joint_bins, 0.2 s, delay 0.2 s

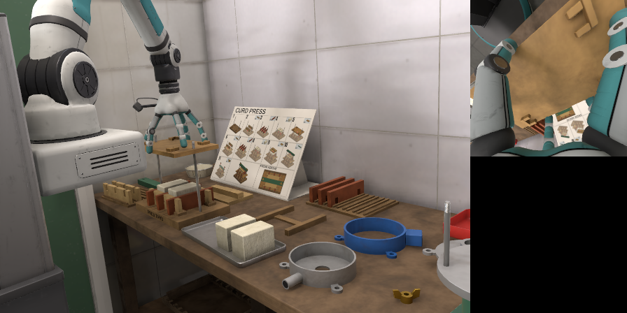R joints -29 19 120 0 41 34, 451 219 212, 0 0 -100, 100 -9 0, 155, tips 0 -86 148, 112 -36 129, 49 70 148, -49 70 147, -111 -36 130. Torso joints 754. Base. Camera -243 -822 423, 65 73 -21, 73 -68 -9

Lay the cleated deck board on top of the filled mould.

128 135 128 128 121 128 226 128 128 128 128 128 128 128 128 128 128 128 128 128 128 128 128 128 128 128
